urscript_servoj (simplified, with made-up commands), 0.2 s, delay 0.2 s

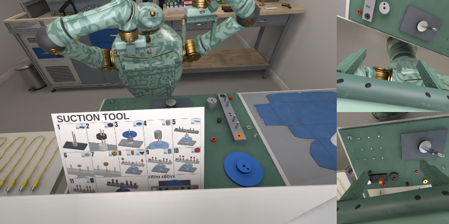R joints 153 23 -82 104 -91 126 -136, 407 -60 243, 0 0 -100, 0 100 0, 110. L joints 168 47 -84 108 -103 158 -171, 353 212 315, 0 0 -100, 0 -100 0, 110. Torso joints 103. Base. Camera 1032 -1 577, -71 7 -70, 14 99 -5
right: servoj([2.6769, 0.4037, -1.4379, 1.8227, -1.5928, 2.2038, -2.3775])
right: rq_move(0)
left: servoj([2.9340, 0.8212, -1.4700, 1.8906, -1.7970, 2.7643, -2.9881])
left: rq_move(0)
set_torso([0.103])
set_base([0.000, 0.000, 0.0000])

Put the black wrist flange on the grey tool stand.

right: servoj([2.6772, 0.4074, -1.4368, 1.8261, -1.5921, 2.2041, -2.3772])
left: servoj([2.9333, 0.8176, -1.4667, 1.8899, -1.7953, 2.7639, -2.9836])
set_base([0.036, 0.092, -0.0907])
